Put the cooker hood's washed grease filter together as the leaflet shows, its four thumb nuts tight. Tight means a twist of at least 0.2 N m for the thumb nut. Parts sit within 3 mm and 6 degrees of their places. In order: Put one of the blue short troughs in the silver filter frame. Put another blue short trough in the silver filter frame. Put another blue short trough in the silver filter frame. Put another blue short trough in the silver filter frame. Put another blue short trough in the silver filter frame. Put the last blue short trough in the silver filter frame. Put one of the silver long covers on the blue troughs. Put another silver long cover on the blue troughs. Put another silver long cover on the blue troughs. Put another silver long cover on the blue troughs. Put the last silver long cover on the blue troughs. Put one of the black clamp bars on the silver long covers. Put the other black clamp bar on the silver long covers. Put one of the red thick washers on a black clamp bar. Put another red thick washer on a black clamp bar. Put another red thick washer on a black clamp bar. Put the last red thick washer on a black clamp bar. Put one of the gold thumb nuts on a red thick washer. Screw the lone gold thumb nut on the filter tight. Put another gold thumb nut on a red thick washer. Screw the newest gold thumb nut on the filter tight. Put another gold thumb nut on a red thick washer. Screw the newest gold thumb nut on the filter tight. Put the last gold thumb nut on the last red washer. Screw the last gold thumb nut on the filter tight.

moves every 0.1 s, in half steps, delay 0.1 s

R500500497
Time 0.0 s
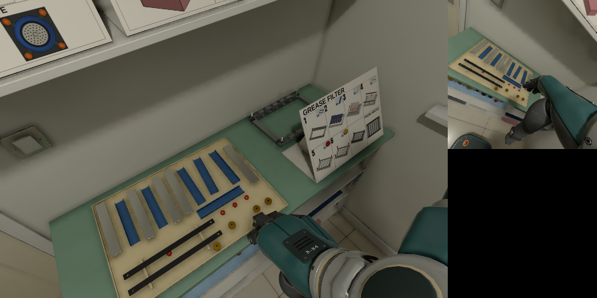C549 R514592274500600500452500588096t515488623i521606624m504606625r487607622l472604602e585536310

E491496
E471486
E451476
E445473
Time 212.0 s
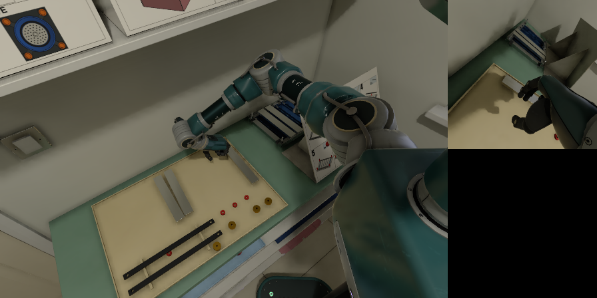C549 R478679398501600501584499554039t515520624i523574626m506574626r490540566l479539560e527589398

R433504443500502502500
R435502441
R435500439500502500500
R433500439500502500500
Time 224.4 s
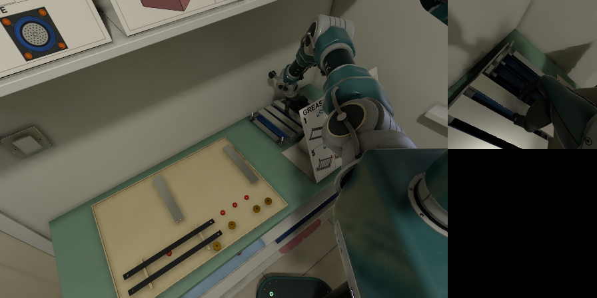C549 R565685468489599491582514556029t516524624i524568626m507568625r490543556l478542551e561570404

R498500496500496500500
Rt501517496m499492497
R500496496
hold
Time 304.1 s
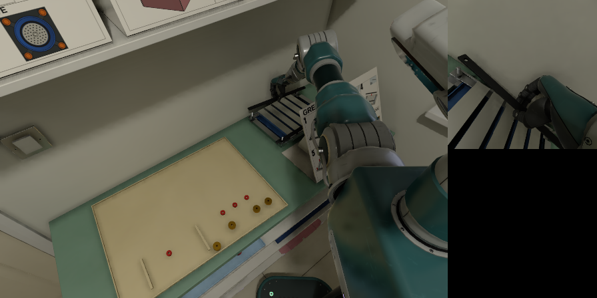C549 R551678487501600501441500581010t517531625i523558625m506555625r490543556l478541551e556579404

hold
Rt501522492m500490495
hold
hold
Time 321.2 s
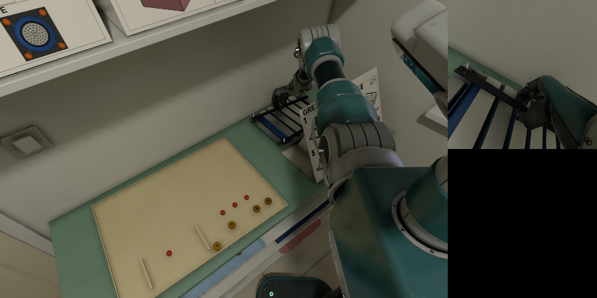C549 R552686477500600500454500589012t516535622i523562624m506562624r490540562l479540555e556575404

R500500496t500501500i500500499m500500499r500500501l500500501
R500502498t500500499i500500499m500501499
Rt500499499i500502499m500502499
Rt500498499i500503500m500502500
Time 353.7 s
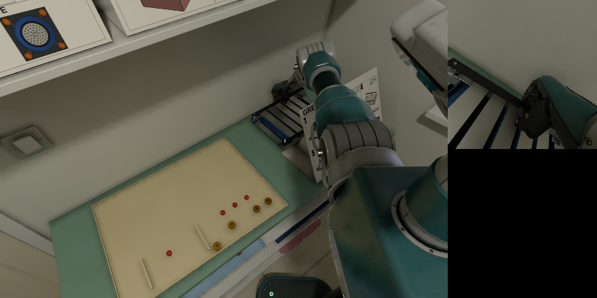C549 R553685485498600498442500582005t517533606i518560608m506545563r490542556l478542551e557586404

R502502494
R502500496
R502502496
R500502496
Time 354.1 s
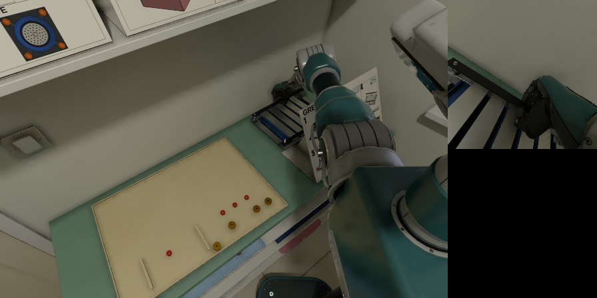C549 R553685485497600497442501582005t517533606i518560608m506545563r490542556l478542551e558588404

R500502496500500502500
Ri501494497r500501500
hold
hold
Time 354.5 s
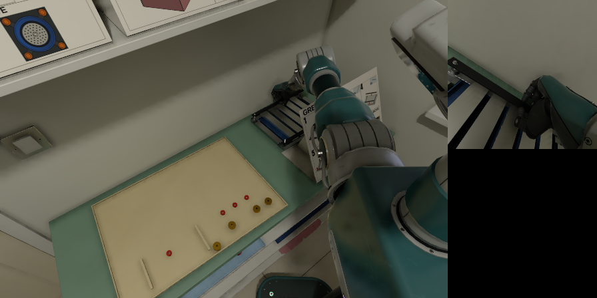C549 R553687485496600497442500582005t517533606i518560608m506545563r490542556l478542551e558589404

hold
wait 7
R500500494
R500502494
R500504494
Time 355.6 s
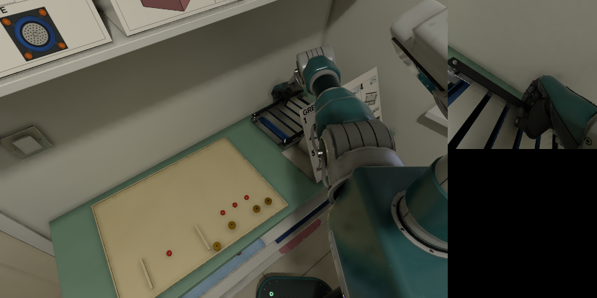C549 R553687485496600497442500582005t517533606i518560608m506545563r490543556l478542551e558589404

R500504494
R500504494
R500504494
R500504494
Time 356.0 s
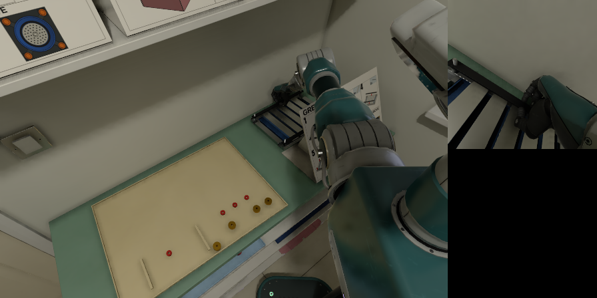C549 R553688485496600497442500582005t517533606i518560608m506545563r490543556l478542551e558591404

R500504494
hold
hold
hold
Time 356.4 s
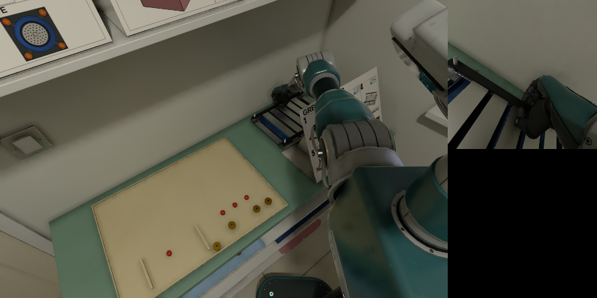C549 R553689485496600497442500582005t517533606i518560608m506545563r490543556l478542551e558592403

Rt500502499i501497498
Rt499500500i500499500
Rt500499500i500501500
Rt500498500i499502500
R500498494t500497501i499503500
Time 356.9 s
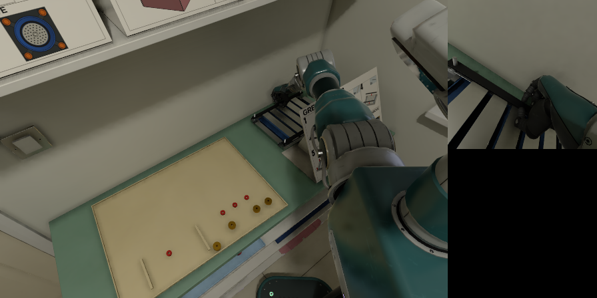C549 R553689485496600497442500582005t517532606i518560608m506545563r490543556l478542551e558592403

Rt500498500i499504500m500499502r500499502l500499501
Rm500498506r500497503l500498504
Rm500498507r500498506l501497504
Rm500499507r500499504l501499505
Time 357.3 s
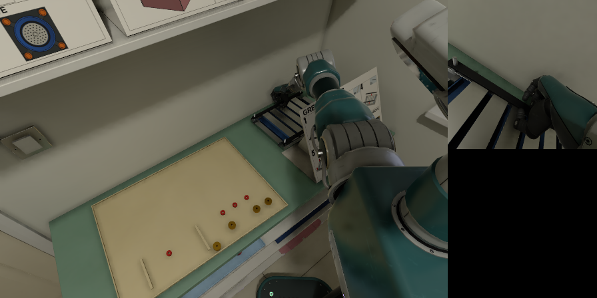C549 R553689485496600497442500582009t517530606i518564608m506544566r490541558l478540553e558592403

Rm500500506r500500503
Rr500500502l501500503
Rr500500502l501499502
Rr500500502l500500502
Rr500500502
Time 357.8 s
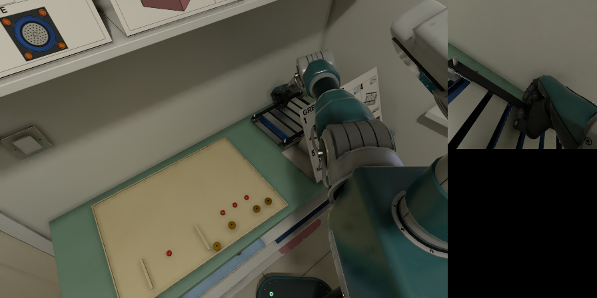C549 R553689485496600497442500582009t517530606i517565608m507543574r490540564l479539558e558592403

Rr500500502l500500501
R500492494
R502484492
R504474488502500498500
R506464478502502496500
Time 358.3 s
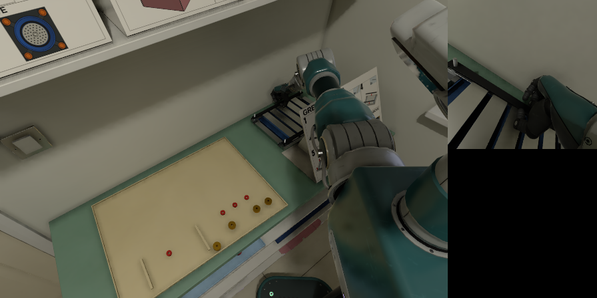C549 R553688485496600497442500582009t517530606i517565608m506543574r490540566l479539559e558591404

R506458474504502496500
R505456468504500496500
R506464472502500496500
R504474478
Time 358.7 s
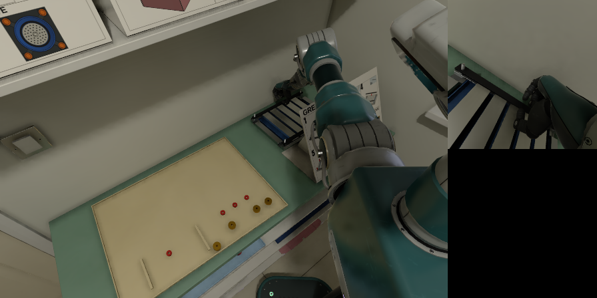C549 R555680481499600499443500582009t517530606i517565608m506543574r490540566l479539559e556576404

R502488486500500498500
hold
hold
R500498496
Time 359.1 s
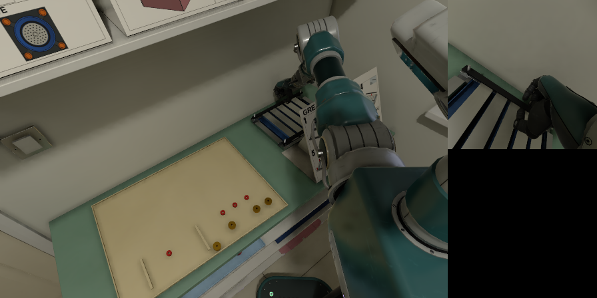C549 R555677478500600500443500582009t517530606i517565608m506543574r490540566l479539559e555571404

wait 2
R498500492500502500500
R494502488
R488506480496502498500
R486508474494502498500e510498500
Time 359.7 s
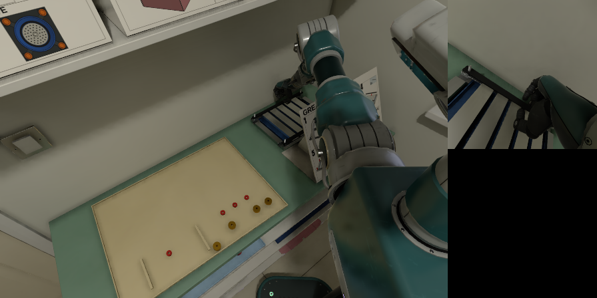C549 R555677477500600500444501583009t517530606i517565608m506543574r490540566l479539559e555570404

R481510468494504496500e514492498
R475510460494504496500e514488498
R471510454492502496500e514486498
R465508451492502496500e518486498
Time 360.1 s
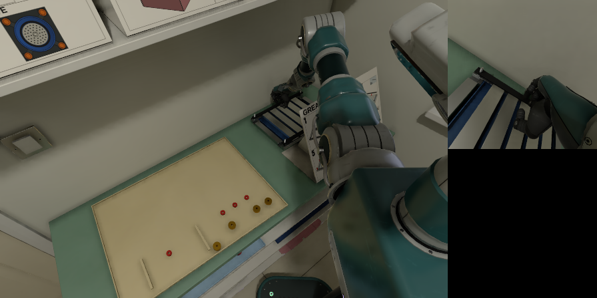C549 R551680471503600495446506584009t517530606i517565608m506543574r490540566l479539559e557567403

R461508445492500496500e522486496
R457504439494498496500e526486494
R455496439496498498500e530486493
R453494437496496498500e534490493
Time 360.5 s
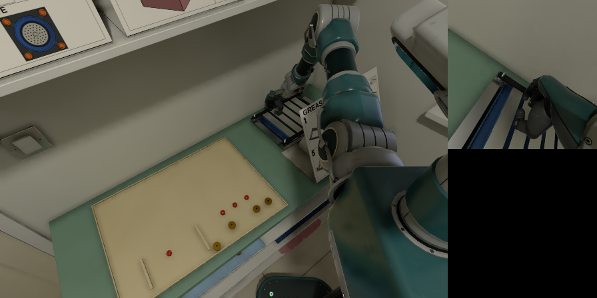C549 R542681461506599489447512584009t517530606i517565608m506543574r490540566l479539559e563562401

R451488437498494500500
R449484439500492500500
R449480441502492502500e530498491
R451478445504492502500e532502491
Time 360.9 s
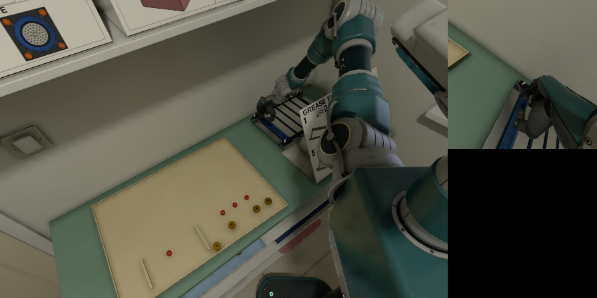C549 R532679448507599488444513581009t517530606i517565608m506543574r490540566l479539559e573559399

R451474451506494504500
R455470457506494506500
R461472461506494506500e530512493
R465472467508494506500e530514493
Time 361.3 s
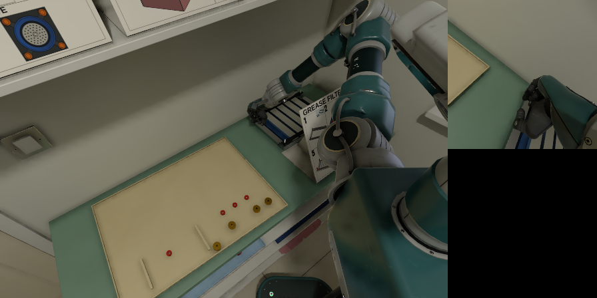C549 R522674439505600493439509579009t517530606i517565608m506543574r490540566l479539559e582560397

R470474473508496506500e524516494
R476478478506498504500e518514496
R482482482504498504500e512512498
R488488488504498502500e506508500
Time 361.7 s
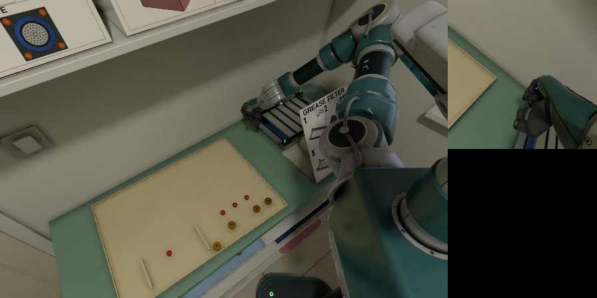C549 R515668433501600498437502578009t517530606i517565608m506543574r490540566l479539559e588563395

hold
R498498496
hold
hold
hold
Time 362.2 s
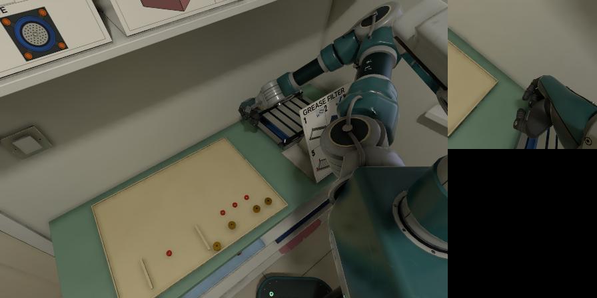C549 R513667432500600500436500577009t517530606i517565608m506543574r490540566l479539559e589564394

hold
hold
R500500500
R500502500
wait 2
R500498498
R498498496t500497500i500502500
R490500484t500495500i500504500
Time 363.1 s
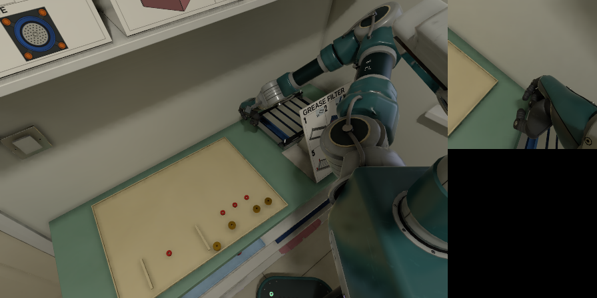C549 R513667432500600500436500577009t517530606i517565608m506543574r490540566l479539559e589564395

R475502468500502500500t500496500
R459504449
R447506433500502500500
R443506425500504500500
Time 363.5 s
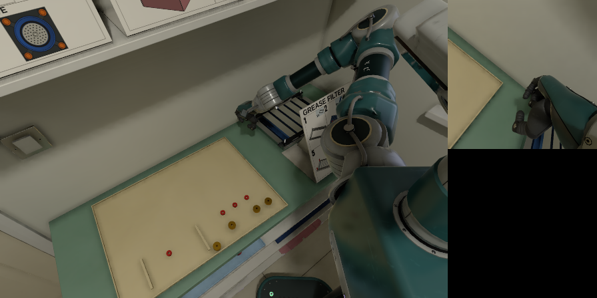C549 R509667427500600500437500578015t517525606i517569608m506543574r490540566l479539559e588566396

R441504423
R441504425500504500500e454536519
R443502425e448534519
R443502423500502500500e440532519
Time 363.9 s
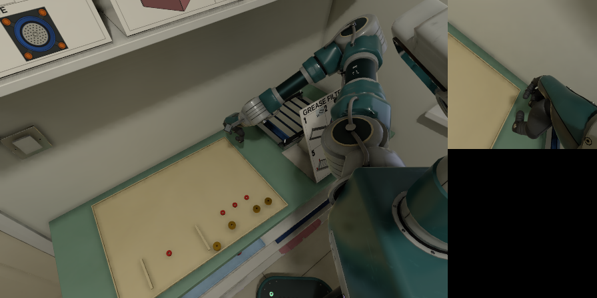C549 R496669411500600500439500579015t517525606i517569608m506543574r490540566l479539559e579572400

R441502423500504500500
R441506423500504500500
R443506425
R445506425500502500500
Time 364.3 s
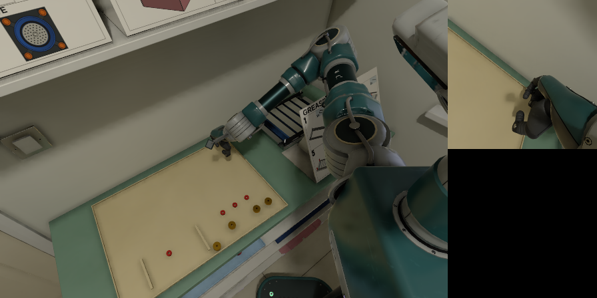C549 R483669395500600500441500581015t517525606i517569608m506543574r490540566l479539559e565579403

R447504425500504500500
R449504425
R453506423500502500500
R461508419
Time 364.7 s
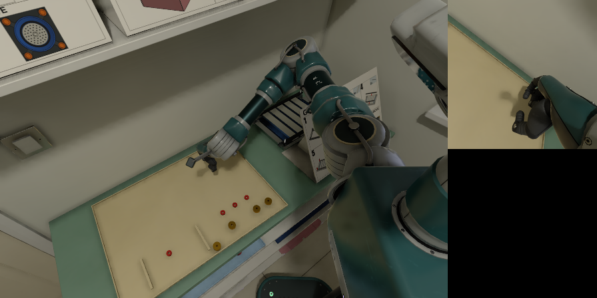C549 R471671380500600500443500582015t517525606i517569608m506543574r490540566l479539559e546585404

R469510415
R472514410
R472518406
R470518408
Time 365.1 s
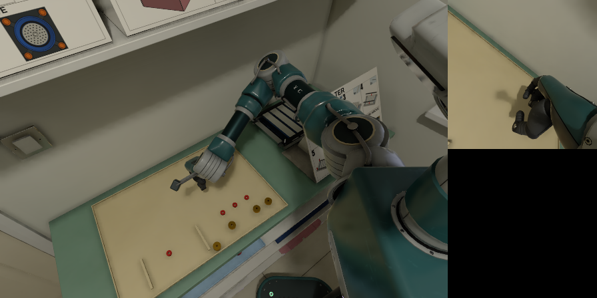C549 R464673362500600500443500582015t517525606i517569608m506543574r490540566l479539559e528592399

R470516412
R470514412
R470512412e425528445
R470514412e429526441
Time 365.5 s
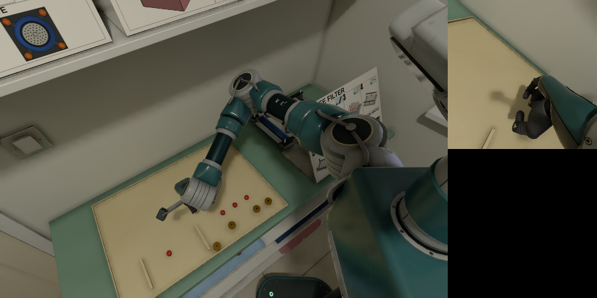C549 R457677343500600500443500582015t517525606i517569608m506543574r490540566l479539559e510600390

R471516414e435528439
R471518414
R471520416
R471532424
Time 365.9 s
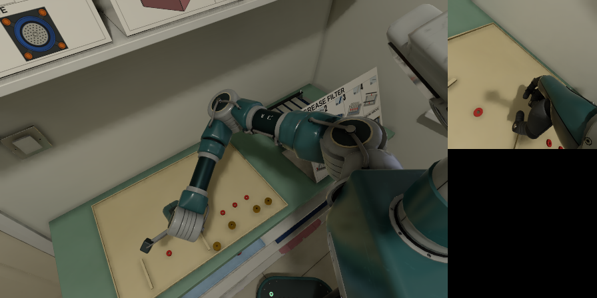C549 R450680325500600500443500582015t517525606i517569608m506543574r490540566l479539559e495606376

R473542434
R479538454
R488528474
R496514490500500502500
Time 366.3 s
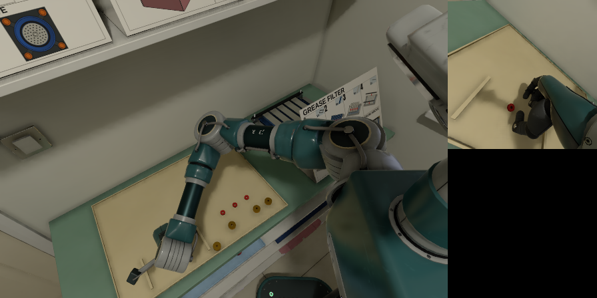C549 R444688312500600500443500582015t517525606i517569608m506543574r490540566l479539559e488612363

hold
hold
hold
hold
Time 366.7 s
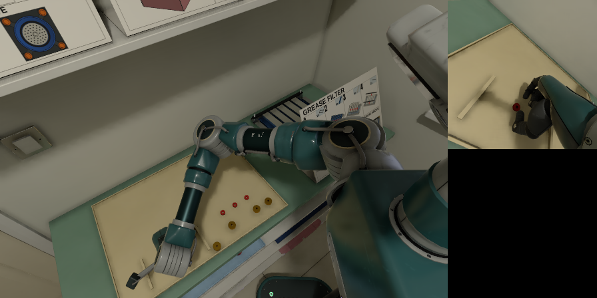C549 R443690311500600500443500582015t517525606i517569608m506543574r490540566l479539559e487614362

hold
hold
R504498498
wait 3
R500504498
R500510498
R500514498
